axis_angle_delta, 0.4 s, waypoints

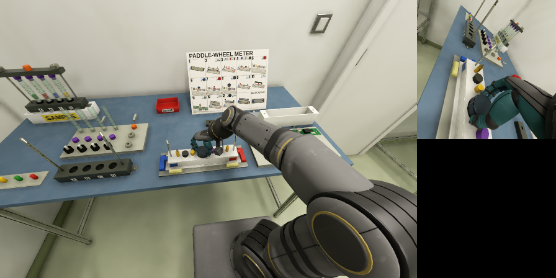R 391 128 66, 0 0 -100, 61 79 0, 42, tips 16 10 104, 21 64 105, 6 65 105. Base. Head -7 47. Camera 18 149 530, 68 -8 -73, -12 -99 0

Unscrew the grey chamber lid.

position: 0.1 -0.1 0.0; rotation: -0.01 0.00 -1.00 15.2; gripper: 4.8; thumb: -0.2 -0.3 0.0; index: -0.1 0.4 0.0; middle: 0.0 0.4 0.0
base: 0.0 0.0 0.0
